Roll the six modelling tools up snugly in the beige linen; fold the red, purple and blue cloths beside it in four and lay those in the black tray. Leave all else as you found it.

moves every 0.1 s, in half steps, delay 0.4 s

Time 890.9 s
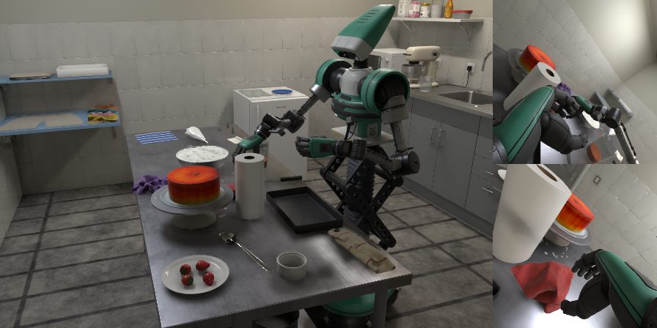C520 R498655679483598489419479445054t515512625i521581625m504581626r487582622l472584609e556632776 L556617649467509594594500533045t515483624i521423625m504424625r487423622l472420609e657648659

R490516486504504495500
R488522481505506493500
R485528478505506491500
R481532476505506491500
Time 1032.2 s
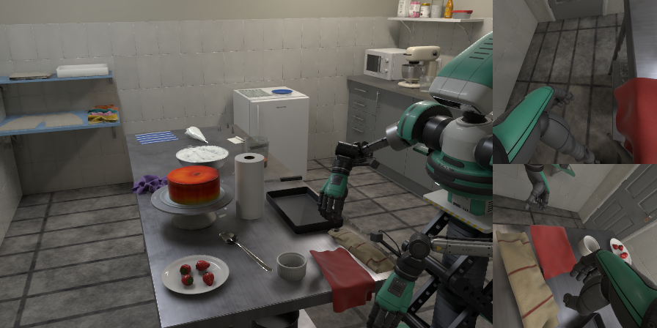C520 R573660570500600500449500414032t515523624i521570626m504571625r488571622l472573609e607641667 L587690488503588547557460572096t515511623i521396625m504396626r487395622l472397603e682625461

L491506507526474488500
L489504507527476488500
L491504507527476490500
L491504507525476490500
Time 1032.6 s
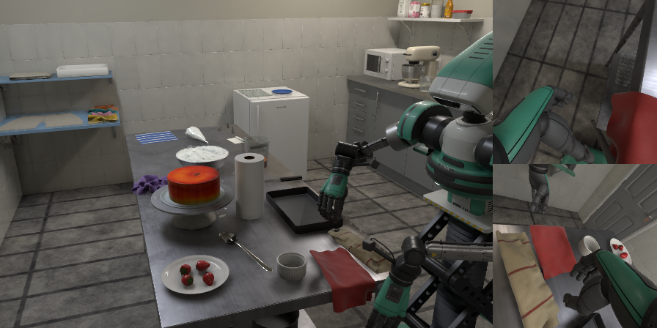C520 R572660570500600500449500414032t515523624i521570626m504571625r488571622l472573609e607641667 L584690490500578563540442571096t515511623i521396625m504396626r487395622l472397603e679628463

L491504507525476490500
L493506508525476490500e492506506
L493506508525474490500e492506504
L493504508526474488500
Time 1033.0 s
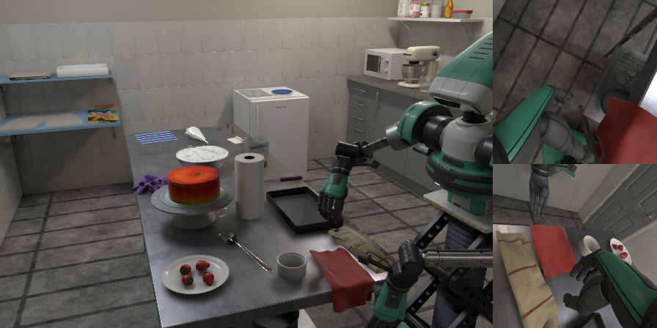C520 R572660570500600500449500414032t515523624i521570626m504571625r488571622l472573609e607641667 L582691492492563577520425563096t515511623i521396625m504396626r487395622l472397603e676630464

L493506508526476488500
L493504508525478490500
L495504507522480493500
L496502505517484493500
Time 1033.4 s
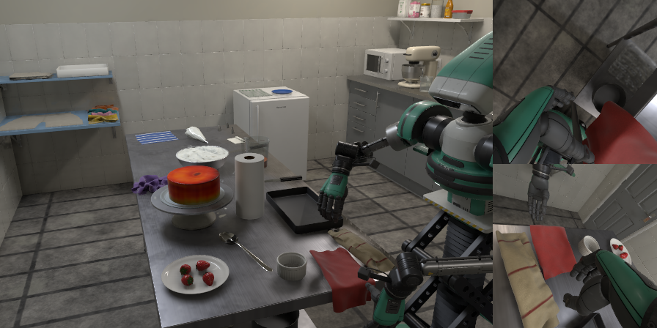C520 R573660570500600500449500414032t515523624i521570626m504571625r488571622l472573609e607641667 L580692494482550585505415552096t515511623i521396625m504396626r487395622l472397603e675632465

L496502505510488495500
L499502504505494498500
L499500502503498499500
hold
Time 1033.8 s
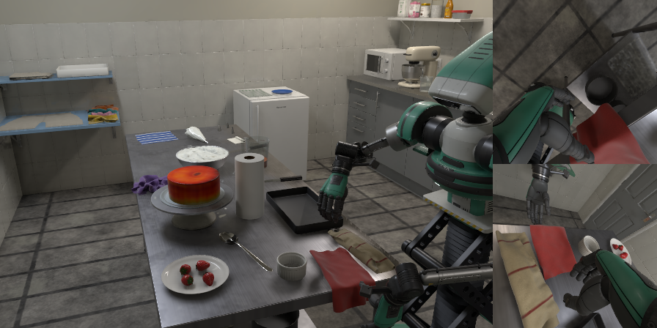C520 R573660570500600500449500414032t515523624i521570626m504571625r488571622l472573609e607641667 L578692496471536589491407535096t515511623i521396625m504396626r487395622l472397603e674634467

hold
hold
L500500506
L497502514
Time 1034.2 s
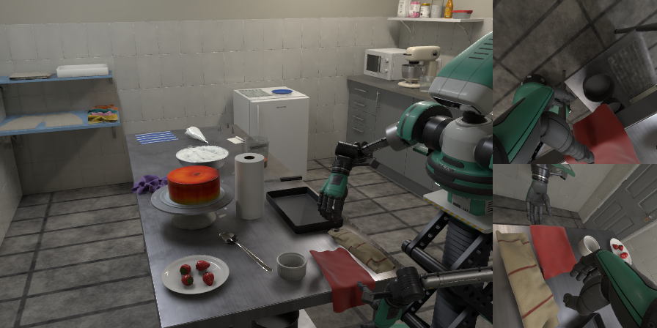C520 R573660570500600500449500414032t515523624i521570626m504571625r488571622l472573609e607641667 L578692496469534589488406532096t515511623i521396625m504396626r487395622l472397603e674635467

L494502523
L491504531
L491504533
L491504531
L491504531
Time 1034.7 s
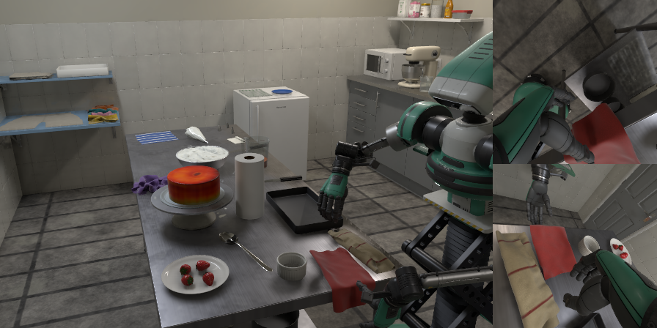C520 R573660570500600500449500414032t515523624i521570626m504571625r488571622l472573609e607641667 L577692498469534589489406533096t515511623i521396625m504396626r487395622l472397603e673635467

L493504532
L494502530
L493500527
L491498526
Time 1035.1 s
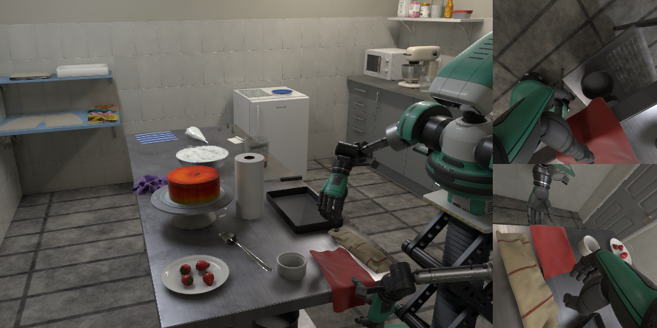C520 R572660570500600500449500414032t515523624i521570626m504571625r488571622l472573609e607641667 L575693505469534589489406533096t515511623i521396625m504396626r487395622l472397603e672637469

L491498526
L491498525
L493500525
L494498523
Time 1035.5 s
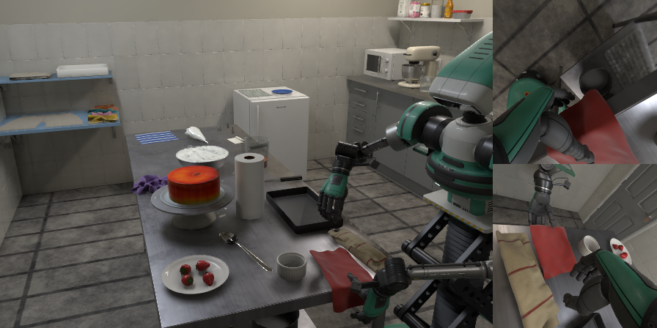C520 R573660570500600500449500414032t515523624i521570626m504571625r488571622l472573609e607641667 L574694511469534589489406532096t515511623i521396625m504396626r487395622l472397603e670638470

L496494518
L497490509e494492498
L499486502
L499482497
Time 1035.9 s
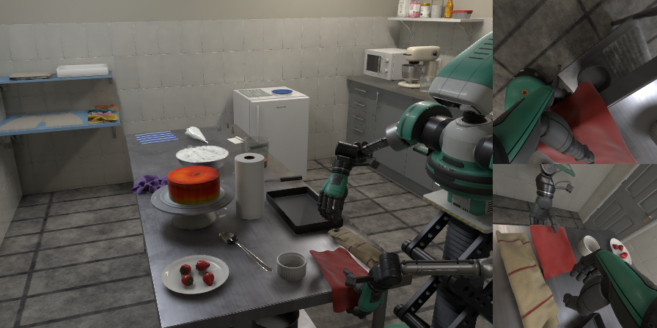C520 R572660570500600500449500414032t515523624i521570626m504571625r488571622l472573609e607641667 L572694516469534589489406532096t515511623i521396625m504396626r487395622l472397603e668639472

L499482497
L498484499
L501484498
L502488494
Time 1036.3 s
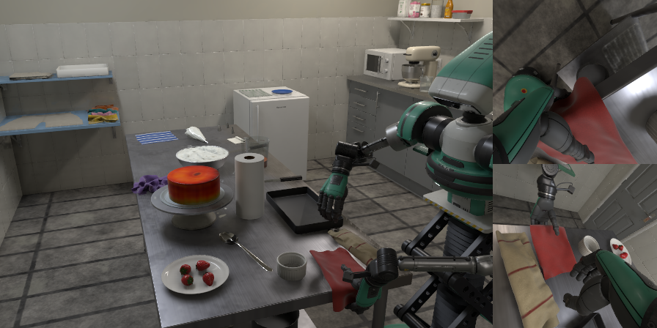C520 R572660570500600500449500414032t515523624i521570626m504571625r488571622l472573609e607641667 L571692518469535589489406533096t515511623i521396625m504396626r487395622l472397603e667637471

L504492489
L505496487
L505498485
L506498483
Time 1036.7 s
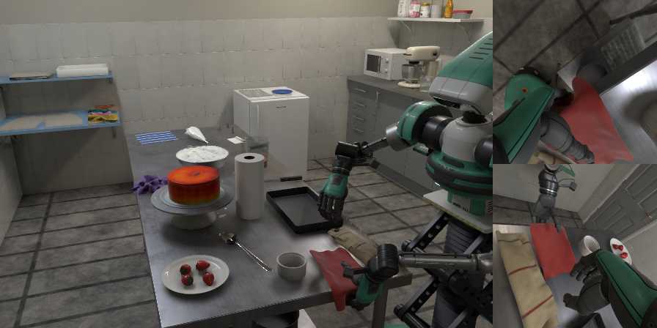C520 R572660570500600500449500414032t515523624i521570626m504571625r488571622l472573609e607641667 L571688517469535589489406533096t515511623i521396625m504396626r487395622l472397603e668636471

L508496484
L507496486
L505496487
L505494487
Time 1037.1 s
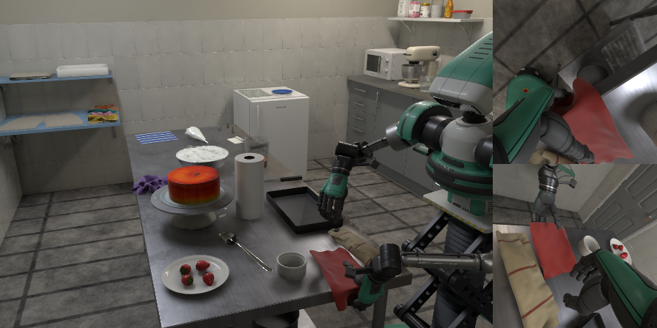C520 R573660570500600500449500414032t515523624i521570626m504571625r488571622l472573609e607641667 L572688515469534589489406532096t515511623i521396625m504396626r487395622l472397603e669636470

L505490487
L505490487
L505490487
L505490487
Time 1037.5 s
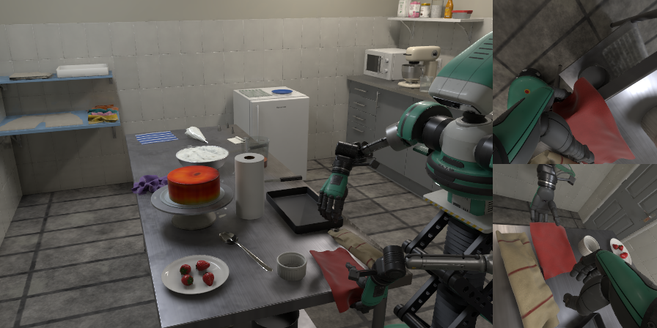C520 R573660570500600500449500414032t515523624i521570626m504571625r488571622l472573609e607641667 L573687511469534589489406532096t515511623i521396625m504396626r487395622l472397603e670635469

L504488489
L505492491
L504494495
hold
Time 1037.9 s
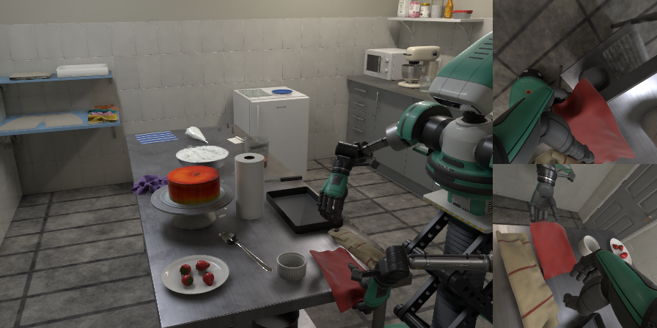C520 R573660570500600500449500414032t515523624i521570626m504571625r488571622l472573609e607641667 L574685508469534589489406532096t515511623i521396625m504396626r487395622l472397603e672634468

L500498500
hold
hold
hold
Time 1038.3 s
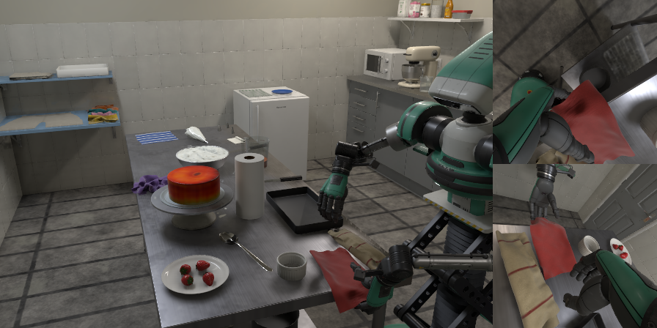C520 R573660570500600500449500414032t515523624i521570626m504571625r488571622l472573609e607641667 L575683507469534589489406532096t515511623i521396625m504396626r487395622l472397603e672633467

hold
hold
L499498502
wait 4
L502500494t500491501i500508501m500505500r500506500l500504502
L503500491502500501500t500486501i500514501m500511500r500511500l500508504
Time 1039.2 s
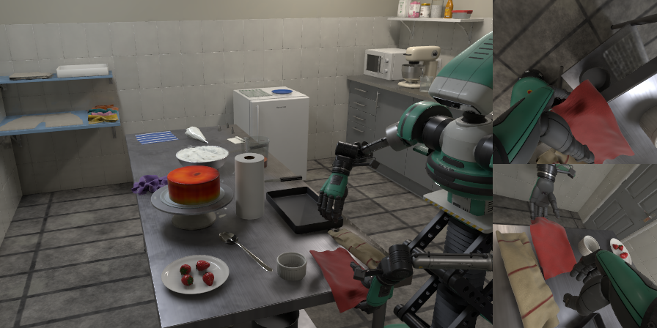C520 R573660570500600500449500414032t515523624i521570626m504571625r488571622l472573609e607641667 L575683507469534589489406532096t515511623i521396625m504396626r487395622l472397603e672633467

L505502487t500486501i500513501m500511500r500512500l500508504
L503502486t500489500i500510500m500511500r500512500l500506503
L503502486t500489500i500510500m500512500r500512500l501508503
L503500486t500488500i500509500m500512500r500512500l501511502
L503500486t500490500i500510500m500512500r500512500l500511501
L502500488t500498500i500500499m500501500r500505500l500507500
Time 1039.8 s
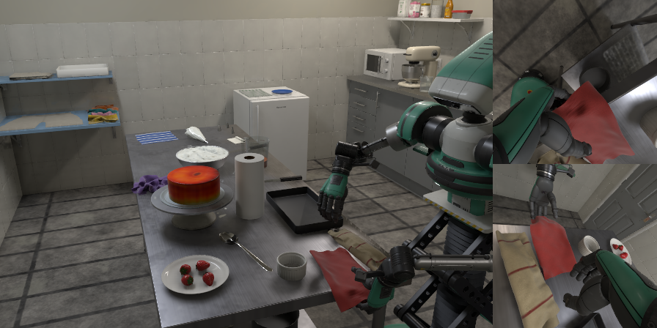C520 R573660570500600500449500414032t515523624i521570626m504571625r488571622l472573609e607641667 L575684505469534589489406532073t515497625i521410626m504407625r487407622l472405607e673633467

L503500492t501492499i500504499m500502499r500505500l500506500
Lt500499500m500503500r500502500l500503500
Lt500498500m500503500r500504500l500505500
Lt501492499i500507500m500505500r500505500l500506500
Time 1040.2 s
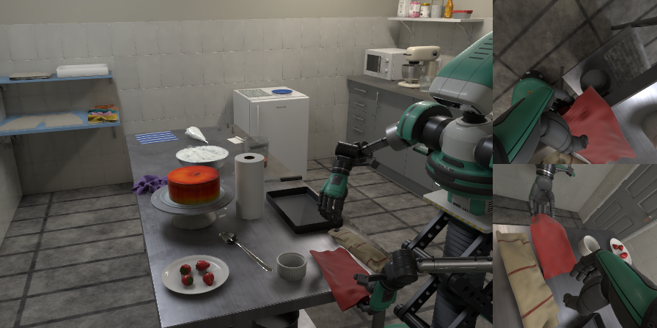C520 R573660570500600500449500414032t515523624i521570626m504571625r488571622l472573609e607641667 L576684502469534589489406532047t515484625i521422626m504421626r487422622l473418609e673633466

Lt500499500i500500501m500501500r500501500l500502500
Lt500502500i500499500m500501500r500498500l500498500
hold
Lr500498500
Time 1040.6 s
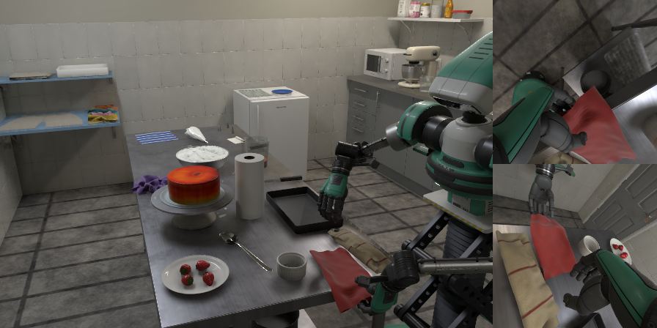C520 R573660570500600500449500414032t515523624i521570626m504571625r488571622l472573609e607641667 L576684502469534589489406532042t515481625i521424625m504423625r487426622l473423609e674633466

hold
hold
L501500498498500499500t500495500i500504500m500505500r500505500l500504500
hold
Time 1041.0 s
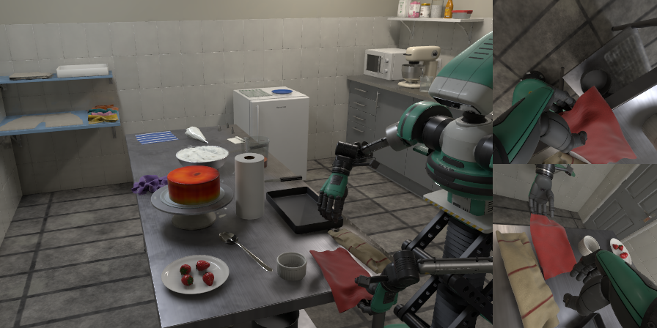C520 R573660570500600500449500414032t515523624i521570626m504571625r488571622l472573609e607641667 L576684502469534589489406532042t515481624i521425625m504425625r487425622l473423609e674633466

L503498497t500495500i500504500m500505500r500505500l500504500
L504498495t500496500i500504500m500505500r500505500l500504500
L504500495t500496500i500504500m500505500r500505500l500505500
L505500498t500496500i500504500m500505500r500505500l500505500
L503500497t500496500i500504500m500505500r500505500l500505500
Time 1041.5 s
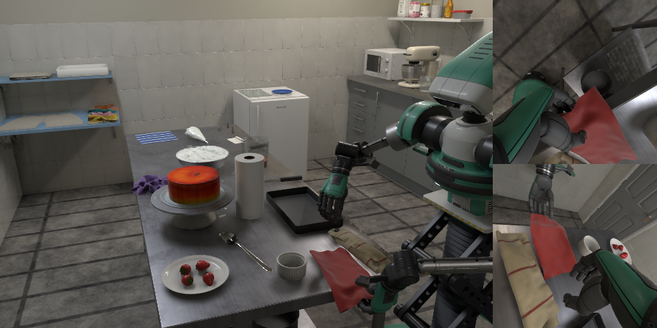C520 R572660570500600500449500414032t515523624i521570626m504571625r488571622l472573609e607641667 L576684501469534589489406532033t515477624i521428625m504430625r487429622l472426609e674633466

Lt500496500i500504500m500505500r500505500l500505500
Lt500496500i500504500m500505500r500505500l500505500
Lt500496500i500504500m500505500r500506500l500506500
Lt500496500i500504500m500505500r500506500l500506500
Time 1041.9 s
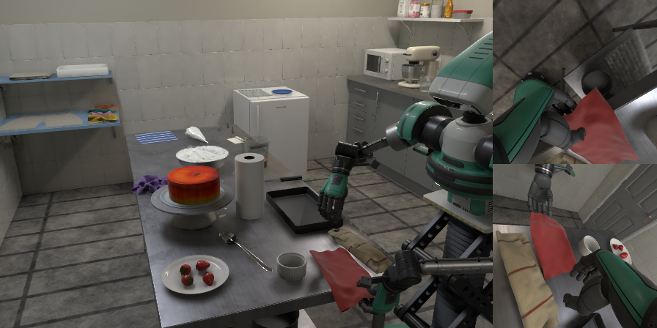C520 R573660570500600500449500414032t515523624i521570626m504571625r488571622l472573609e607641667 L577684500469534589489406532023t515472624i521433625m504436625r487435622l472432609e675633466

Lt500495500i500504500m500505500r500506500l500506500
Lt500495500i500504500m500505500r500506500l500506500
Lt499495500i500504500m500505500r500506500l500506500
Lt499495500i500504500m500506500r500506500l501506500
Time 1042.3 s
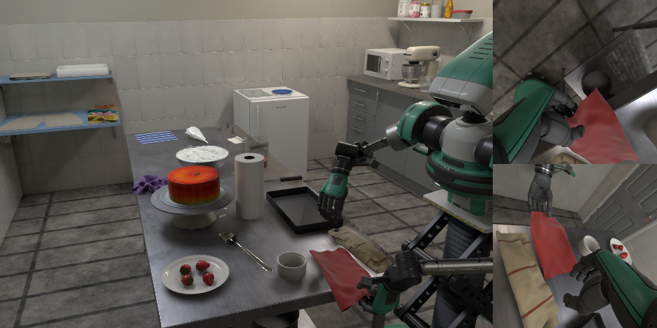C520 R573660570500600500449500414032t515523624i521570626m504571625r488571622l472573609e607641667 L577684500469534589489406532011t516467624i521439625m504443626r487443622l472441609e675633466

Lt500495500i500505500m500506500r500505500l501506500
Lt500495500i500505500m500505500
Lt500493500i500505500m500504499
Lt500492499i500505499
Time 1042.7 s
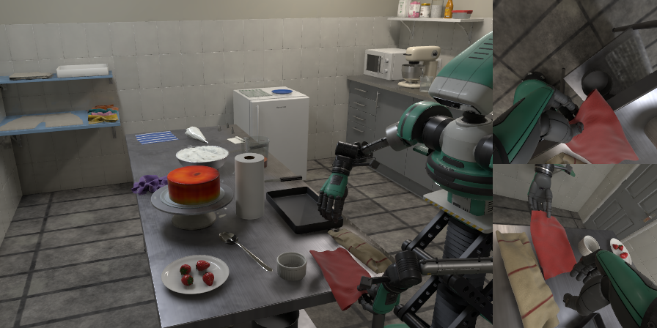C520 R573660570500600500449500414032t515523624i521570626m504571625r488571622l472573609e607641667 L577684500469534589489406532001t515462625i521443625m504448626r487450622l472447610e674633466

Lt500497499i500507499
Lt500492498i499504499
Lt501482495i499507497m501506497
Lt502474491i499510496m501508496
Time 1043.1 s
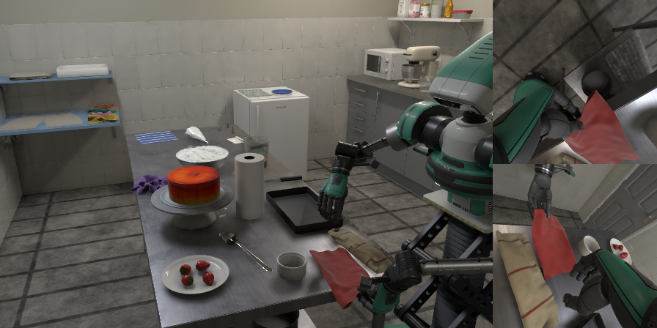C520 R573660570500600500449500414032t515523624i521570626m504571625r488571622l472573609e607641667 L577684500469534589489406532000t515460626i521446626m504450627r487453622l473451610e674633466

Lt502471489i499513494m501509495
hold
hold
hold
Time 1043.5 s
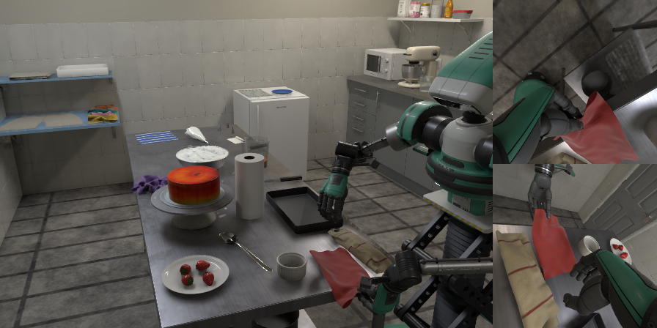C520 R573660570500600500449500414032t515523624i521570626m504571625r488571622l472573609e607641667 L577684500469534589489406532000t515459626i522446626m504450627r487453622l473451610e674633466

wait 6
R501496503 L500496500498500499500
R502492507 L499492502
R502488511 L499486504494500500500
R503484516 L498482506492500499500
R503480520 L497476508491500497500
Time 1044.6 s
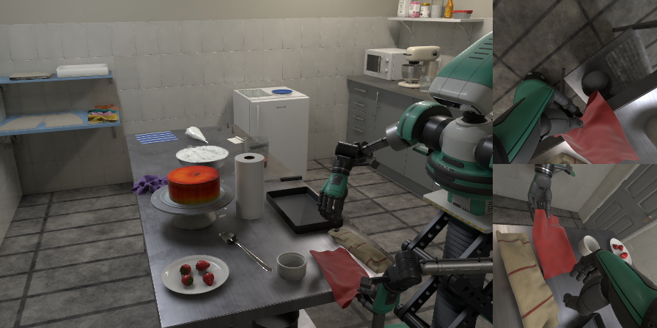C520 R573660570500600500449500414032t515523624i521570626m504571625r488571622l472573609e607641668 L577684500469535589488406533000t516458626i522445626m504450627r487453622l473451610e674632466

R504478525 L497472509491500497500
R504478525 L496472511491500497500
R504478525 L498472512491500497500
R504478525 L498470512489500496500e488480498
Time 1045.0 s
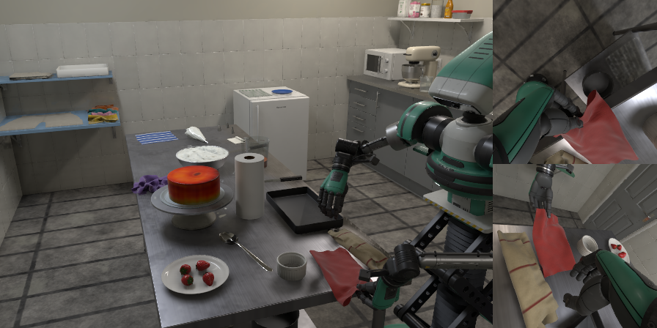C520 R573657574500600500449500414032t515523624i521570626m504571625r488571622l472573609e607639670 L577680501470540587487408537000t516458626i522445626m504450627r487453622l473451610e674631465

R503478527 L498470512489502496500
R505480527 L497468514489502496500
R505486529 L496468518489502496500
R505488529500502500500 L493464519487502495500
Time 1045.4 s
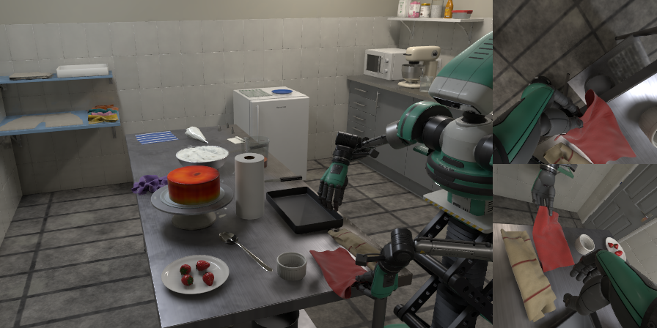C520 R574652579500600500449500414032t515523624i521570626m504571625r488571622l472573609e609636675 L576674504471548583485412545000t516458626i522445626m504450627r487453622l473451610e672628465

R505488529500504500500 L495466520485504495500
R507490528 L497464520485504495500
R507492528501504498500 L496464522484504497500
R506492530501504498500 L495464520484504497500
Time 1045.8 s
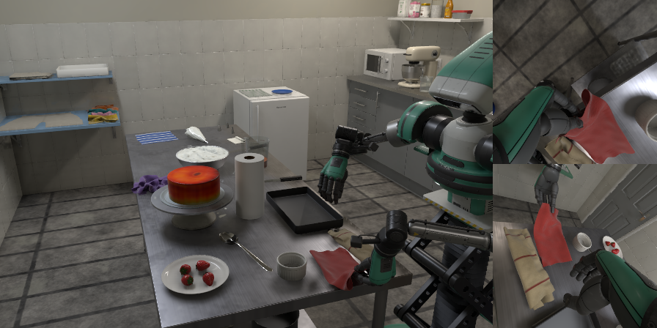C520 R575649585500600500448500414032t515523624i521570626m504571625r488571622l472573609e611632680 L575668506473555579483416552000t516458626i522445626m504450627r487453622l473451610e668625465

R505490529500504500500 L495464520485504495500
R505490529500504500500 L493464519485504495500
R505490529500504500500 L493464519485504495500
R506490530 L493466519485504495500
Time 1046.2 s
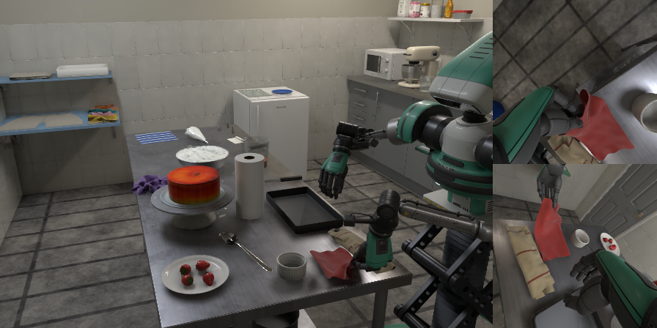C520 R576647591500600500446500416032t515523624i521570626m504571625r488571622l472573609e615628686 L575662510477564573482423562000t516458626i522445626m504450627r487453622l473451610e662621467

R506490530500504500500 L495466520484504497500
R504492531 L495464520484504497500
R505492527500504500500 L496464518484506497500
R504492525500504500500 L498464516484508497500e474468514
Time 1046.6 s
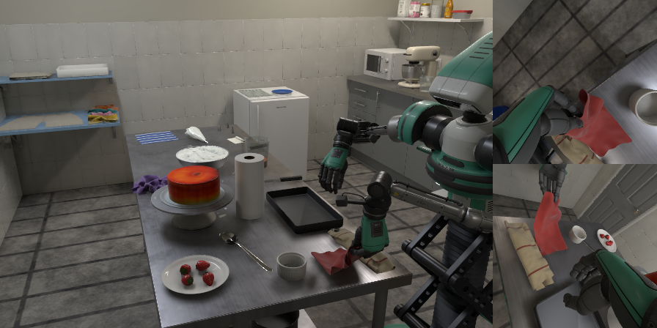C520 R577645597500600500444500417032t515523624i521570626m504571625r488571622l472573609e620621692 L573655514482573566481431570000t516458626i522445626m504450627r487453622l473451610e656618470

R505494523500504500500e534380523 L499462515484510497500e477458511
R505494521e536368511 L500460513484510497500e479452512
R505492523500504500500e540382501 L500460511484510498500e483450511
R505496521501504498500e535416497 L500460513485512499500e485448514
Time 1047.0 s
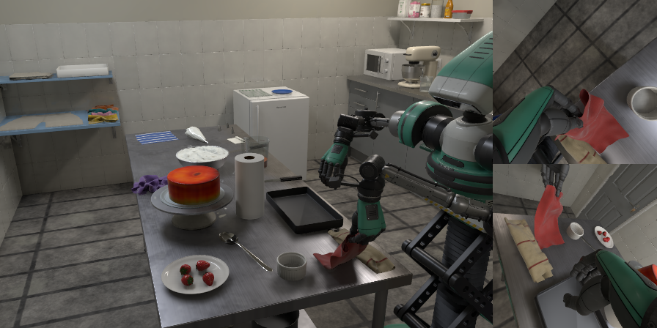C520 R578643603500600500441500419032t515523624i521570626m504571625r488571622l472573609e626608699 L573648517486580558483441579000t516457626i522445626m504450627r487453622l473451610e650612473

R505496523500506500500e532446499 L498462512485512499500e483448513
R505496523 L498462512484512497500e485448518
R505494523500504500500 L497460514484512498500e484448522
R505496523500504500500 L499462515484510498500e488450521
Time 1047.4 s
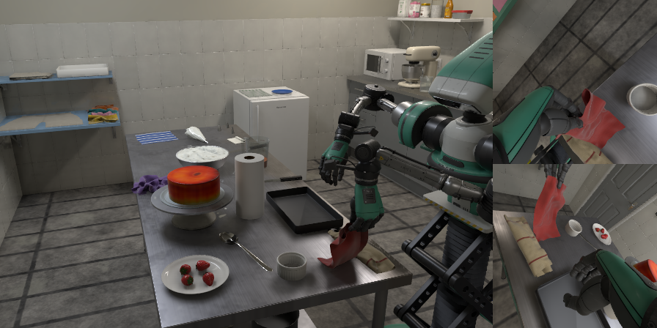C520 R579642608500600501439501421032t515523624i521570626m504571625r488571622l472573609e634584700 L573639520492587548489451587000t516457626i522445626m504450627r487453622l473451610e646602476

R505498521500504500500 L500466513485510499500e490450522
R504496518500504500500 L499468510488510498500e493454521
R505496517 L497470508488508498500e493464519
R502496511500502500500 L499480508492506499500e497472516
